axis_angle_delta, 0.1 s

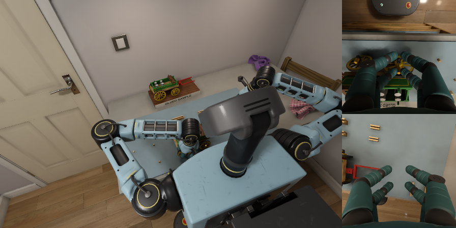R 401 -307 985, 34 6 -94, 17 -98 0, 24, tips 19 -20 131, 19 20 131, -19 20 131, -19 -20 131. L 282 35 898, 14 1 -99, -1 100 0, 4, tips 19 10 131, 19 -10 131, -19 -11 131, -19 10 131. Base. Camera -100 189 1629, 66 -16 -74, -33 -94 -8

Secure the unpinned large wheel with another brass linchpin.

right thumb: 0.0 0.0 0.0; index: 0.0 0.0 0.0; middle: 0.0 0.0 0.0; ring: 0.0 0.0 0.0
left position: 0.2 0.0 -0.7; rotation: 0.21 -0.04 -0.98 0.3; gripper: 0.4; thumb: 0.0 0.0 0.0; index: 0.0 0.0 0.0; middle: 0.0 0.6 -0.2; ring: 0.0 -0.7 -0.2
base: 0.0 0.0 0.0
